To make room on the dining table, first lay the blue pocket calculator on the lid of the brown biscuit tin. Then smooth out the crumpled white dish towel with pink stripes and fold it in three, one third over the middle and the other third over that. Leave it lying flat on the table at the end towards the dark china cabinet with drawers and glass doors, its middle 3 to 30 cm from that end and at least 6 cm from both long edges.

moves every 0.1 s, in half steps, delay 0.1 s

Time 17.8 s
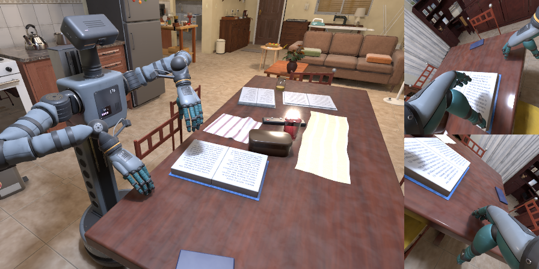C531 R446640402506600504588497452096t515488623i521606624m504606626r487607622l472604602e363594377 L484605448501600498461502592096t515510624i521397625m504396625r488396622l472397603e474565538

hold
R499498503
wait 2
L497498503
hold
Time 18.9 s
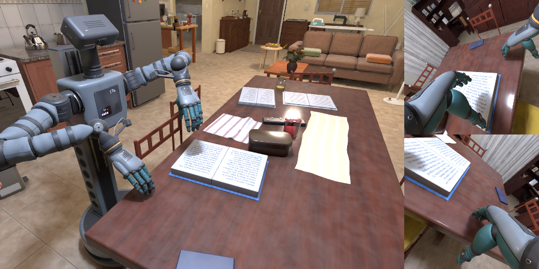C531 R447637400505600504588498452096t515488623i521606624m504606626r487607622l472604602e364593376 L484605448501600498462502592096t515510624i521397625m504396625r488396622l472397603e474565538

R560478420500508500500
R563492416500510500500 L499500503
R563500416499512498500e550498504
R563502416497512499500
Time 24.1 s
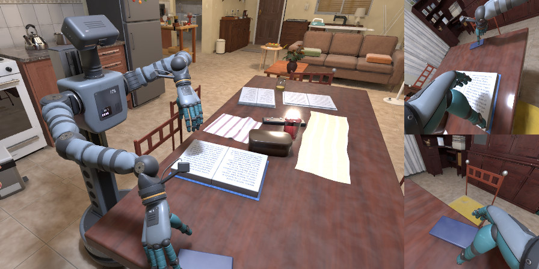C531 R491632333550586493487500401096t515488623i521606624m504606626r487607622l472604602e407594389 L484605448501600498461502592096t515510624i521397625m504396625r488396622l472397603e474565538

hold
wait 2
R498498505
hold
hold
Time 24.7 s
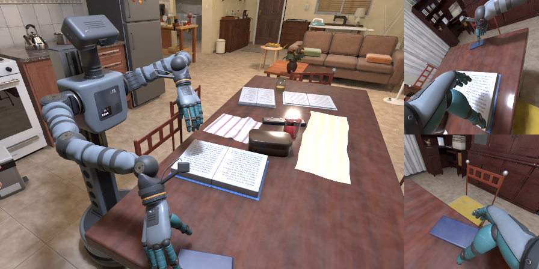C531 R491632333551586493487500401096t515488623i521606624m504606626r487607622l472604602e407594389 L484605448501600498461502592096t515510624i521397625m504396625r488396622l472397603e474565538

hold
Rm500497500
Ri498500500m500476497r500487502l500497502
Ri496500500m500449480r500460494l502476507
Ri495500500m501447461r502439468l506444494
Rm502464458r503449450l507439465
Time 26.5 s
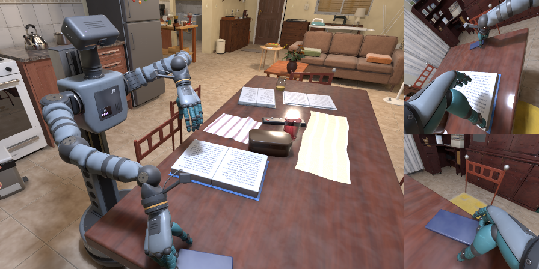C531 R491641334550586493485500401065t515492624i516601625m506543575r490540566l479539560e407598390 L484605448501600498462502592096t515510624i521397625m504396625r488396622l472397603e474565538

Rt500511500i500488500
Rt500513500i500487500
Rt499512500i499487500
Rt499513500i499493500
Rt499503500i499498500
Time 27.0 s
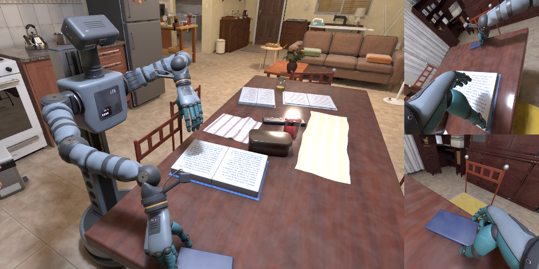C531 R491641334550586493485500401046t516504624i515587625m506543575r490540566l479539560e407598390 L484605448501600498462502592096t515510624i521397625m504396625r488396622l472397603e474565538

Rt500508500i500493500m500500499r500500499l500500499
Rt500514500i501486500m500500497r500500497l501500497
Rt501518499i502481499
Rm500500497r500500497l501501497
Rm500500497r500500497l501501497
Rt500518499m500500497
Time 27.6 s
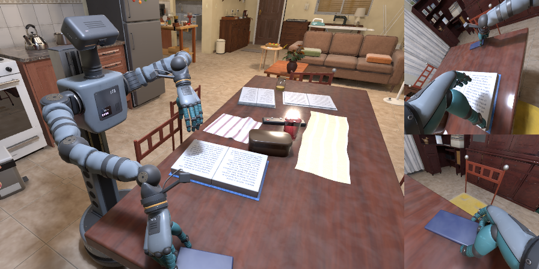C531 R491641334550586493485500401044t516506624i515586625m506544571r490540562l479539556e407598390 L484605448501600498462502592096t515510624i521397625m504396625r488396622l472397603e474565538

R497500503m500500497r500500497l500500498
R494500507m500500497r500501497l500500498
R488498517
R478496530m500500497r500501498l500501498
R468496545500496500500
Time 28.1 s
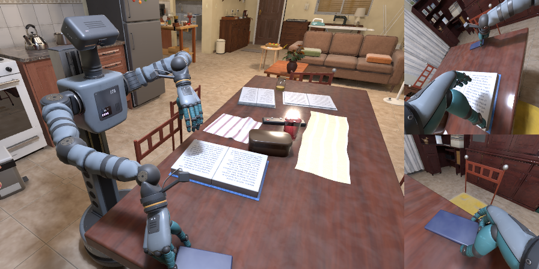C531 R490641335550586493485500401043t516506624i516586625m506544567r490540559l479540553e405598388 L485605448501600498462502592096t515510624i521397625m504396625r488396622l472397603e474565538

R459496556500492500500m501500497r500501498e444500468
R456496562499492503500e446494474
R455496564500490504500m500501498r500501499l500501499
R456496564501490502500
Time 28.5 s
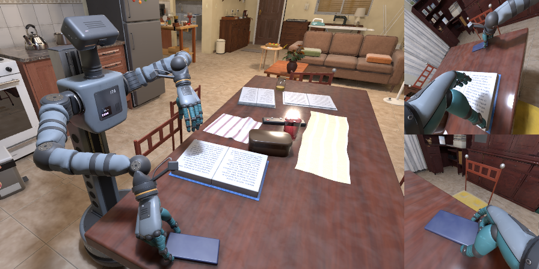C531 R482641347550586494489499401043t515506624i516586625m507544564r490541557l478541552e393598382 L484605448501600498462502592096t515510624i521397625m504396625r488396622l472397603e474565539

R456498564501492502500
R455498564502490504500m500501500r499501499
R456496564502490504500
R456498564502490504500
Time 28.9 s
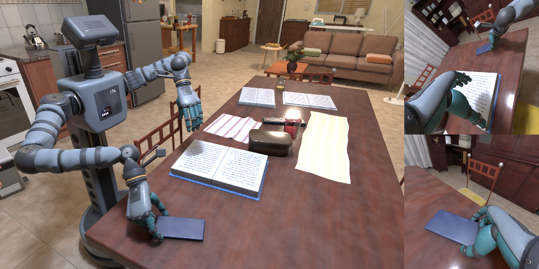C531 R472640361549587497496499400044t515506624i516586625m506545563r490542556l478542551e382599379 L484605448501600498462502592096t515510624i521397625m504396625r488396622l472397603e474565538

R457498565501490502500e473496495
R457496565501490502500e476494496
R456496564500492504500e483494497
R457498561500492504500
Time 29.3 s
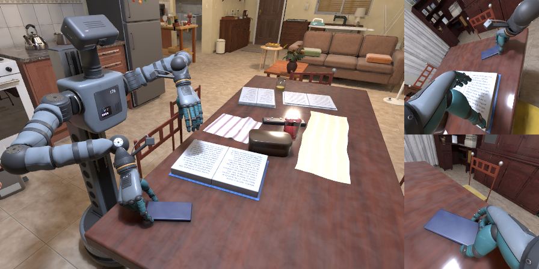C531 R463640375547588501503500400044t515506624i516586625m506545563r490542556l478542551e375598377 L484605448501600498462502592096t515510624i521397625m504396625r488396622l472397603e474565538

R462498557501492502500
R468498550
R475498538t501511500i500489500
R488498521t500503500i500497500
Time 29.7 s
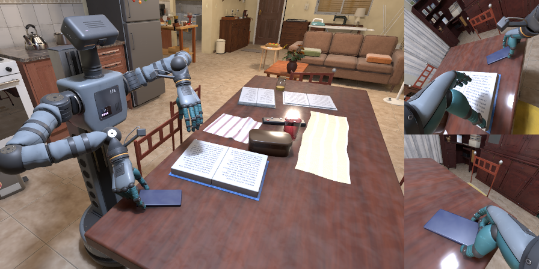C531 R454640387546589503507500400044t515506624i516586625m506545563r490542556l478542551e372598377 L484605448501600498462502592096t515510624i521397625m504396625r488396622l472397603e474565538

Rt500499500i500501500
R499500503t500498500i501501500
Rt500498500i500502500
R498498501t500498500i500502500
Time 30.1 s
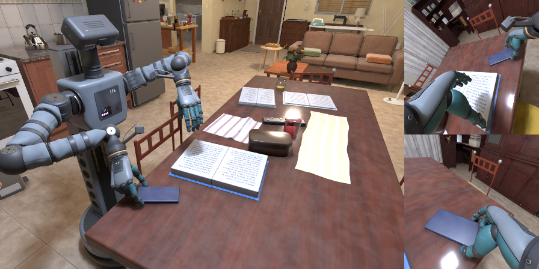C531 R453640390545589503508500400047t515504624i515588625m506545563r490542556l478542551e373598377 L484605448501600498462502592096t515510624i521397625m504396625r488396622l472397603e474565538

R498498501t500494500i500507500m500499503r500499502l500499501
Rm500499506r500498506l500500503
Rr500499505l500499503
Rm500500506r500499503l501498506
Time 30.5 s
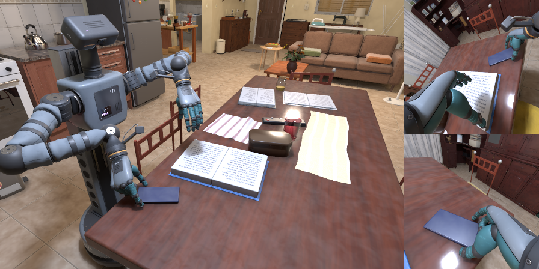C531 R453640389545589504508500400055t515499624i515594625m506544566r490541558l478541552e372598377 L484605448501600498462502592096t515510624i521397625m504396625r488396622l472397603e474565538

R498490501m500500505r500500502
R498464501m500499505r500500502l500500503
R494444496498498501500t500501500r500500502l500500502
R487448486497494503500r500500502
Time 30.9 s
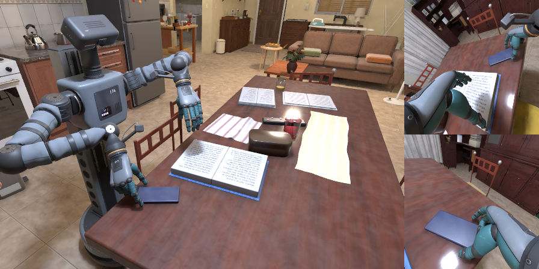C531 R453637389546589504508500400056t515498624i516595625m506544573r490541562l478539558e372597377 L484605448501600498462502592096t515510624i521397625m504396625r488396622l472397603e474565538

R476458471495490509500t500502500i500499500r500500503 L494504492500502500500
R463466453491484515500t500506501i500493501m500500499r500500502l501500500 L483518457500508500500
R453470440489478518500t500504500i500496500m500501500r500500502l501500501 L474532424500512500500e511500427
R447470432489474520500t500504500i500497500l501500500 L468540411499514498500e508504415
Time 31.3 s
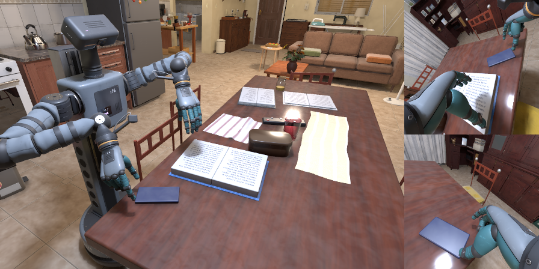C531 R447627383539592503516497401053t515501624i516593626m506543574r490541565l478539559e365592376 L483606444501600498464502593096t515510624i521397625m504396625r488396622l472397603e475566535

R446468430489474520500t500499500i500502500m500500501l500500501 L469540411499516498500e505512414
R445466433487476519500t499500500i499500500 L469538413498516501500e502518411
R445466433487476519500t500506500i500494500m500500499r500500499l500500499 L470538415498514501500
R445468433488474521500t500503500i500498500m499500500r500499500l501500500 L468540416499514498500
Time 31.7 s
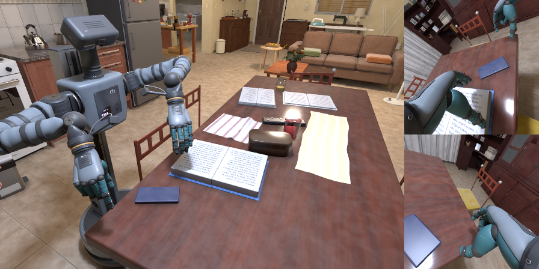C531 R435621367524597501535493406050t515503625i515592626m506544574r490541566l479539560e349589379 L476615424500600499475501597096t515510624i521397625m504396625r488396622l472397603e476567516

R448468434488474521500t500504500i500497500m500500501 L469538413497516499500
R446468434488474521500t500501500i500499500m500500501 L469538413497516499500
R452472443488478517500t500506500i500493500m500500498r500501499l500500499 L470538415497516499500
R473484469492488510500t500501500i500499500m500500499r500501500l499500500 L470538415497516499500
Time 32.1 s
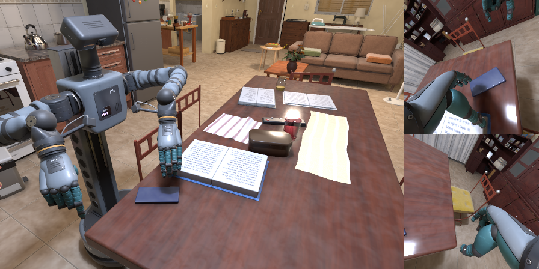C531 R423614352509600496553492416043t515507625i515587626m506544575r490540566l479539560e340588382 L469624405500600499486501599096t515510624i521397625m504396625r488396622l472397603e472574496

Rt500502500i500498500l500499500 L473534426497512499500
Rt500499500i500501500m500500501l500500501 L484520461499506498500
R500498504
L500498504498500501500
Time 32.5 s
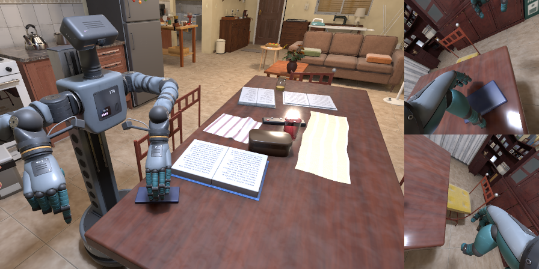C531 R419612347505600493558492419039t515510625i515584626m506544574r490541566l479539560e339588382 L464631389500600499495501600096t515510624i521397625m504396625r488396622l472397603e465582482

hold
hold
hold
L499498503
hold
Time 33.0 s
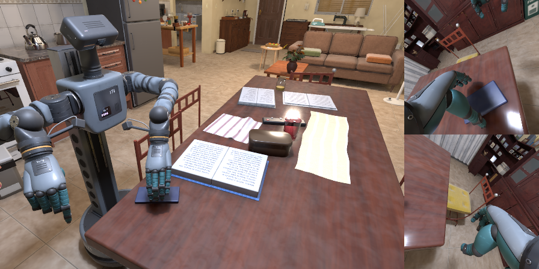C531 R419612347505600493558492419039t515509625i515584626m506544574r490541566l478539560e339588382 L464631389500600498495502600096t515510624i521397625m504396625r488396622l472397603e465582482

R501500502
hold
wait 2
L498524505500502500500t500497501i500503501m500503500r500503500l500501501
L499548507500504500500t500494501i500505501m500501500l500503501
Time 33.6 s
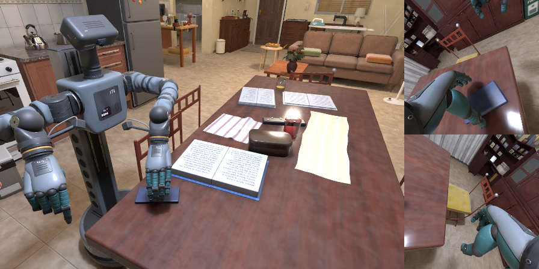C531 R419612347505600493558492419039t515509625i515584626m506544574r490541566l478539560e339588382 L464631389500600498495502600096t515510624i521397625m504396625r488396622l472397603e465582482

R499498503 L499550507t500497501i500503501m500502500r500502500l501500500e503542501
L499536507t500498500i500503500l500501501e502540499
L498520505t500502499i500499500m500502500
L499506503
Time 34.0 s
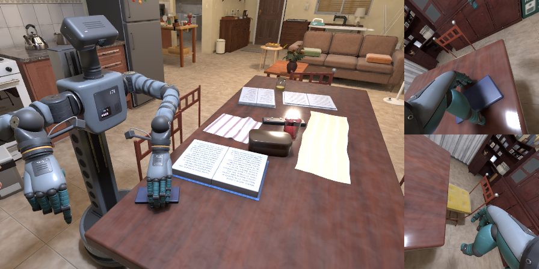C531 R419612347505600493558492419039t515509625i515584626m506544574r490541566l478539560e340588382 L464640390500600498497502600091t515506625i521401626m504398625r488399622l473399604e466589482

hold
Lt500497500i500503500m500503500r500503500
Lt500491500i500509500m500508500r500508500l500504502
Lt500486500i500511499m500513500r500512500l500507503
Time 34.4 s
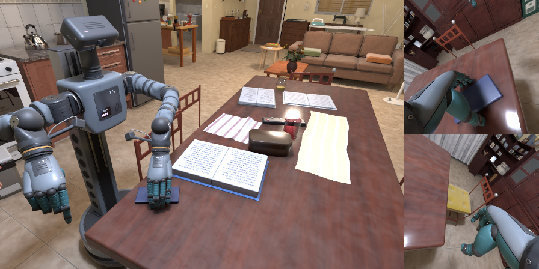C531 R419612347505600493558492419039t515509625i515584626m506544574r490541566l478539560e340588382 L464641390500600498497502600092t515507624i521400626m504399625r488399622l472400605e466590482

Lt500486501i500511500m500513501r500512500l500508503
Lt500485500i500511500m500512500r500512500l501508503
Lt500493500i500503500m500501500r500506500l500508502
Lt501485500i500506500m500501500r500504500l500507501
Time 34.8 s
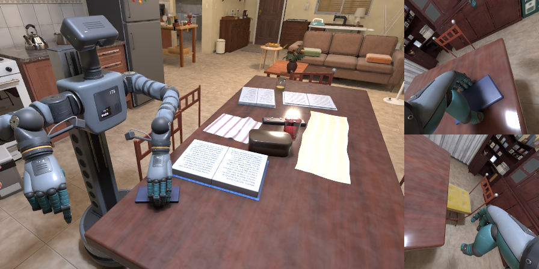C531 R419612347505600493558492419039t515509625i515584626m506544574r490541566l478539560e340588382 L464641390500600498497502600068t515497624i521414625m504413625r488414622l472409608e465590482

Lt501475499i500509500m500502500r500502500
Lt501472498i500511499m500504499
L499500503i500512499m500506499r500503500l500501500
L498498501i500513499l500502500
L498486501497500499500t501474497
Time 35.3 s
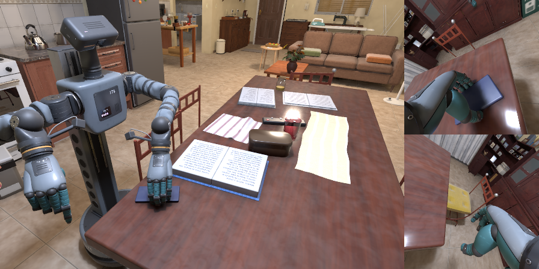C531 R419612347505600493558492419039t515509625i515584626m506544574r490541566l478539560e340588382 L464641391500600499497501600065t515494624i521415625m504414625r488414622l472416609e465590482

L498470501
L499454503
L498444505
L498442505
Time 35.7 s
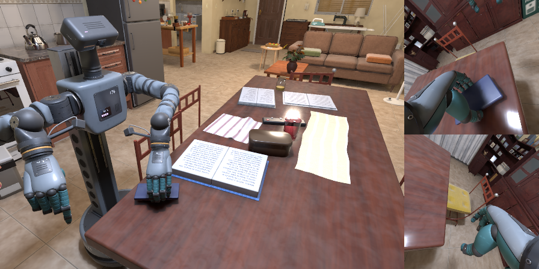C531 R419612347505600493558492419039t515509625i515584626m506544574r490541566l478539560e340588382 L464635390500600498497502600065t516494624i521414625m504414625r487414622l472418609e466587482

L497446503
L499466503
L499488503
hold
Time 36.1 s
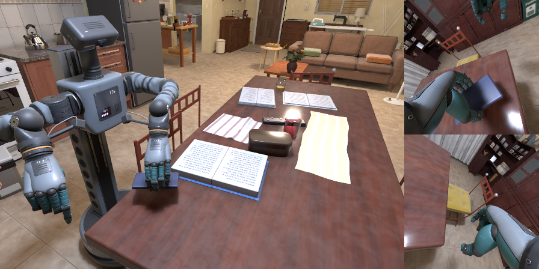C531 R419612347505600493558492419039t515509625i515584626m506544574r490541566l478539560e340588382 L464625390500600498497502600065t516494624i521414625m504414625r487414622l472418609e465582482

hold
L514486516
L533474529
L549474541497490499500t499475497i499514499
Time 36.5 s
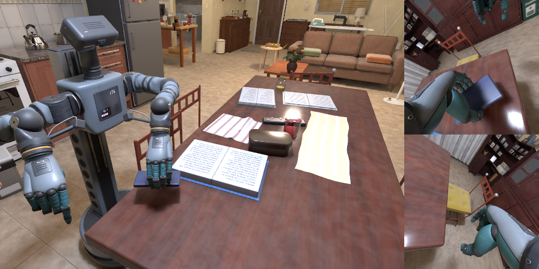C531 R419612347505600493558492419039t515509625i515584626m506544574r490541566l478539560e340588382 L466623392500600498497502600065t516494624i521414625m504414625r487414622l472418609e466582483

L560480550497480497500e528484547
L570480558497474497500e528482553
R501500508500498500500t500501500i500499500 L576478562497474497500e526486556
R517500538500484500500t500503500i500497500l501500499 L580478565497472497500e522492554
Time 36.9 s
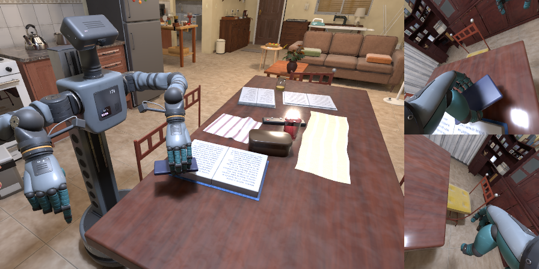C531 R419612348505600493558492419039t515509625i515584626m506544574r490541566l478539560e339588382 L481618402503600496482505598065t515494624i520414625m504414625r487414622l472418609e472579494

R536498569501468502500t500501500i500499500 L580478565497472497500e518492553
R545496585501462502500t500502500i500498500 L580480565497474497500e513490549
R546498587501462502500t500507499i500493499m500500498r500500498l500500498 L580480565495474498500
R543498586501462502500t500499500i500500499m500500501r500499500l500500501 L580484565495474498500
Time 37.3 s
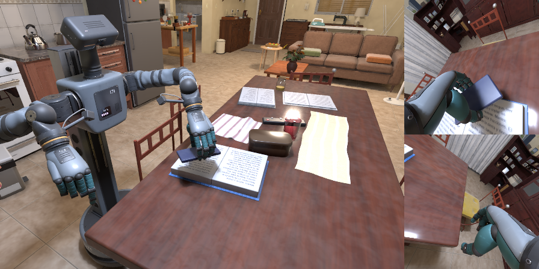C531 R427612362505600495575493434036t515512625i515582626m506544574r490541566l479539559e342588381 L499614416506600493462508592065t515494624i520414625m504414625r487414622l472418609e477576506

R545498585501462502500t500505500i500495500m500500499r500500499l500500499 L580486565496474495500
R546498587501462502500t500500501i500501500m500500501r500500501l500500501e543494489 L582490564496470495500
R546500587503462501500t500502500i500498500e543490489 L583494566497468497500
R543498586502462499500t500503500i500497500 L581498567497470497500
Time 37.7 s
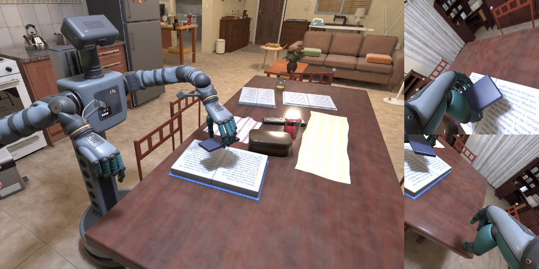C531 R438612380505600496591494459031t515515625i515578625m506544574r490540565l479539559e350587379 L518612429510599491443513581065t515494624i520414625m504414625r487414622l472418609e479576516

R543498586501462502500t500502499i500498500 L581498567496470495500
R545498585501462502500t500505499i500496500 L583500566496470495500e501504517
R545498585501462502500t500502500i500499500 L582500564494470496500e500502511
R544500583501464502500t500503500i500496500 L579498563494472496500e502504504
